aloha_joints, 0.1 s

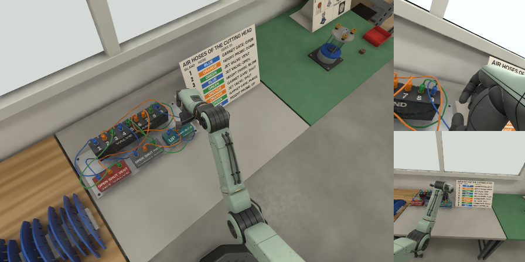R joints 9 36 92 3 -77 13, 818 -72 164, 27 14 -95, 93 -30 22, 11, tips 22 35 129, 23 78 130, 8 52 89, -13 48 80. Torso joints 614. Base. Camera 384 187 948, 36 -30 -88, -52 -85 7
[0.152, 0.633, 1.600, 0.050, -1.347, 0.221, 0.10, 0.022, 0.035, 0.129, 0.023, 0.078, 0.130, 0.008, 0.052, 0.089, -0.013, 0.048, 0.080, 0.614, 0.000, 0.000, 0.000]

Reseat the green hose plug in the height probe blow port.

[0.216, 0.622, 1.570, 0.161, -1.342, 0.292, 0.10, 0.022, 0.036, 0.128, 0.023, 0.078, 0.130, 0.008, 0.052, 0.089, -0.013, 0.049, 0.079, 0.614, 0.000, 0.000, 0.000]
